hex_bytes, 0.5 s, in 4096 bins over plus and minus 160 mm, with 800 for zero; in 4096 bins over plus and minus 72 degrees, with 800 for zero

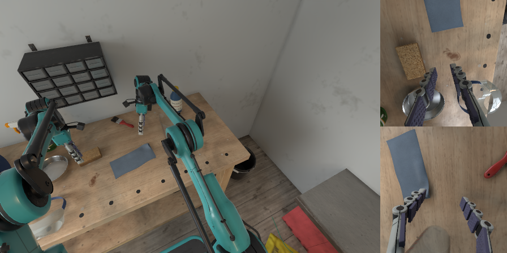R -264 700 634, -16 95 -26, -13 24 96, 77. L -495 655 418, 11 98 -15, 56 -19 -81, 32. Camera 786, 0 74 68, 100 0 0

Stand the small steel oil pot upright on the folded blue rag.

918AFB6E5684991A911B634A7D65258F47F67FFB3C
